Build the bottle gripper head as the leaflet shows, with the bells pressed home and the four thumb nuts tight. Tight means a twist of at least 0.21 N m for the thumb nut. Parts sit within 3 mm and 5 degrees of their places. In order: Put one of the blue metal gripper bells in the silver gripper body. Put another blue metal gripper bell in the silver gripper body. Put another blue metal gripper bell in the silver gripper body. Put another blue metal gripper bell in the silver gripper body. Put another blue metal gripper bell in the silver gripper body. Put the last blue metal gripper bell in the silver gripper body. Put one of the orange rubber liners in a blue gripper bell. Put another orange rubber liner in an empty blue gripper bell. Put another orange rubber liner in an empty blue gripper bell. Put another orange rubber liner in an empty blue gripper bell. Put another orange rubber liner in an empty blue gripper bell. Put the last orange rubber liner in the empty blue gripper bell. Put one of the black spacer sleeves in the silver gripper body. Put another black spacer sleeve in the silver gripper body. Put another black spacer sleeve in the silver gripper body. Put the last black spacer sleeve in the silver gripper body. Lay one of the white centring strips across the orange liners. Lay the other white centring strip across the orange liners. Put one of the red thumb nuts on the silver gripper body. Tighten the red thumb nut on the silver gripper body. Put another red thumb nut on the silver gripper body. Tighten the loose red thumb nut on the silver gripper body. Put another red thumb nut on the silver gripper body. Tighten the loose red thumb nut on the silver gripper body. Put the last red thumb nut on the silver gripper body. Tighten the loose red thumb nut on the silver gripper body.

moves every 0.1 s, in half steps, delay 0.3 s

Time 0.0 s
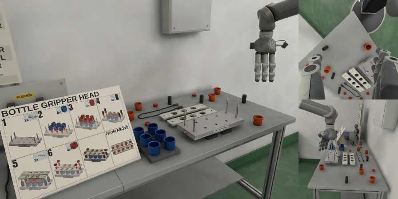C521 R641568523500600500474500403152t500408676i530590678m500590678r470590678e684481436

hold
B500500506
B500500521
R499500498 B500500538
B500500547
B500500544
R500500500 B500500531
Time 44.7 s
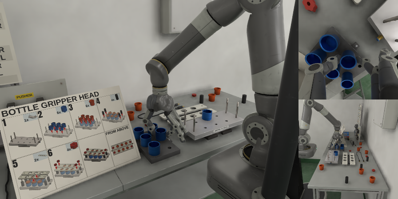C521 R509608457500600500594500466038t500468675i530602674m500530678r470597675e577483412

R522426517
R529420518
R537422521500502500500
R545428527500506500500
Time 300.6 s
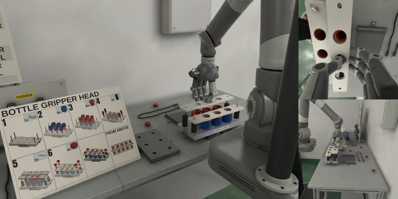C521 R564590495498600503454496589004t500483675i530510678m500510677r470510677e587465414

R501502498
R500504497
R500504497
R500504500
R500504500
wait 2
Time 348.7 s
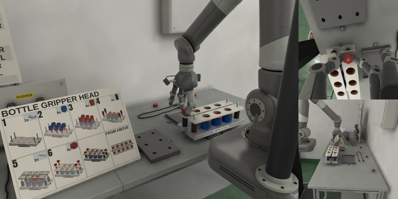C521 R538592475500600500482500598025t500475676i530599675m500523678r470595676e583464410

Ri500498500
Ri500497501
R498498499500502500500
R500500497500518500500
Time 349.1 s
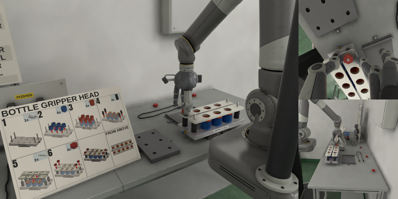C521 R538593475500600500498500600025t500475676i530598675m500523678r470595676e583464410

R500500497500536500500
R498498499498544499500
R498498499498542499500
R498498499500526500500
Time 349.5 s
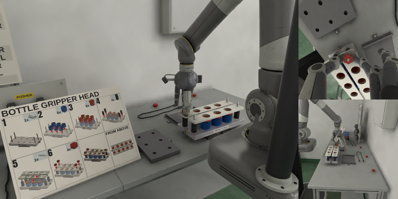C521 R538593475500600500512500599025t500475676i530596676m500523678r470595676e583464410

hold
hold
R498498499500520500500
R497498498500538500500
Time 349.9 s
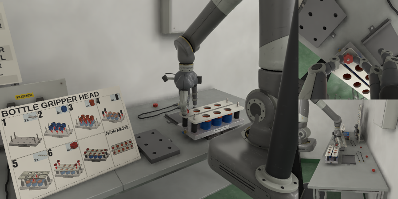C521 R538592475500600500532500595025t500475676i530596676m500523678r470595676e583464410

R497498498500544500500
R498498499499542502500
R498498499499526502500
R498498499500508500500
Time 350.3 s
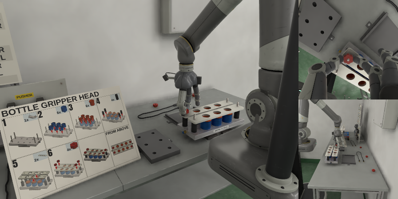C521 R538593475500600500553500585025t500475675i530596676m500523678r470595676e583464410

hold
hold
R498498499500518500500
R498498499500538500500
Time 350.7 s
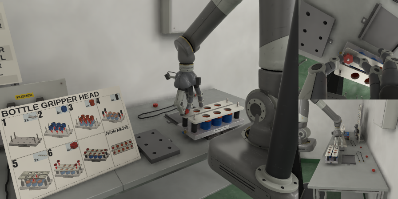C521 R538593475500600500563500578025t500475675i530596676m500523678r470595676e583464410

R498498499500544500500
R498498499500542500500
R498498499500526500500
hold
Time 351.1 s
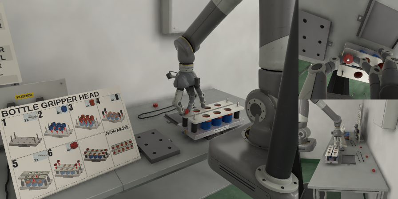C521 R538593475500600500579500561025t500475675i530595676m500523678r470595676e583464410

hold
R498498499499528502500
R500498497499558502500
R500498497500568500500
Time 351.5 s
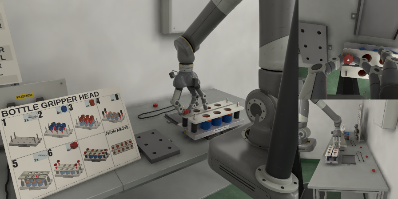C521 R538593475500600500586500552025t500475675i530595676m500523678r470595676e583464410

R498496499500568500500
R498496499500568500500
R498498499500564500500
R498498499500540500500
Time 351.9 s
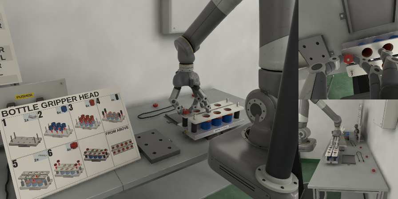C521 R538592475500600500600500507025t500475676i530595676m500523678r470595676e583464410

hold
hold
hold
R500498497500524500500
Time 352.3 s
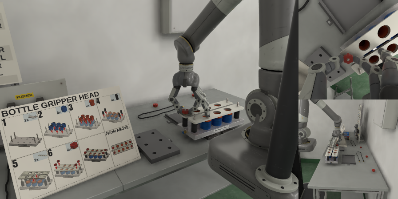C521 R538593475500600500597500476025t500475676i530595676m500523678r470595676e583464410

R500498497500548500500
R500498497502556501500
R498498499502552501500
R498498499500532500500
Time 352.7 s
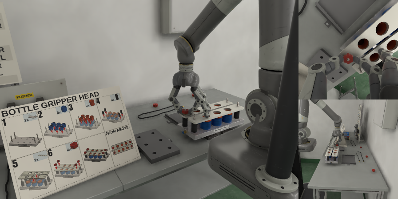C521 R538593475500600500591500459025t500474676i530595676m500523678r470595676e583464410

hold
hold
R498498499500514500500
R498498499500530500500
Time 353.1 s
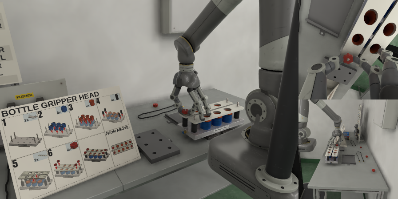C521 R538593475500600500578500437025t500474676i530595676m500522678r470595676e583464410

R498498499500536500500
R498498499500534500500
R498498499500520500500
hold
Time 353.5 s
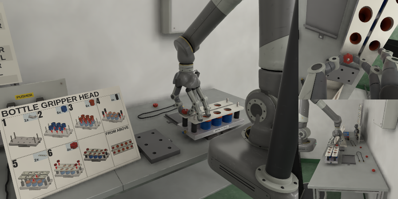C521 R538593475500600500565500424025t500474676i530595676m500522678r470595676e583464410

hold
Rt500509497m500484494
Rt500503499m500494498
Rt500499500m500501500
Rt500498500m500502500
R498498499t500497500m500503500
Rt500496500m500504500
Rt500494500i500514492m500506500r500514493
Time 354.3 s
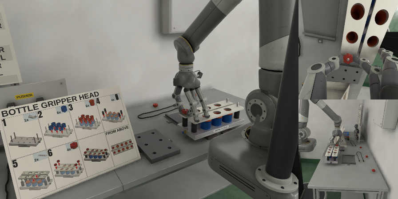C521 R537592475501600500558500418028t500472676i530595676m500524678r470595676e583464410

Rt500497500i500517491r500517491
Rt500498500i500516490r500517490
Ri500515490r500516489
R500500500500498500500i500513490r500513490
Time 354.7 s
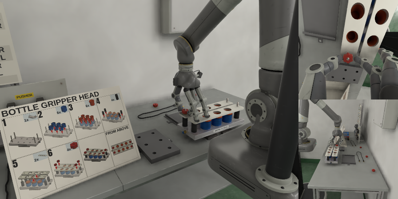C521 R537592475500600500558500418038t500468676i530602672m500529678r470602673e583464410

R501498498500480500500r500509493
R501498498500456500500r500505496
R502498501500432500500i500504496
R500500503499414502500
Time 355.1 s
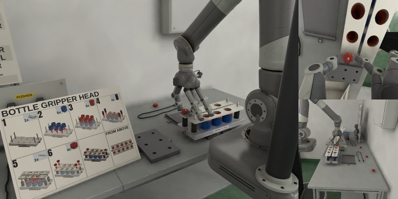C521 R537592475500600500560500420040t500467676i530622659m500531678r470621660e583464410

R500500500499408502500
R500500500500406500500
R500500500500406500500
R500500500500406500500
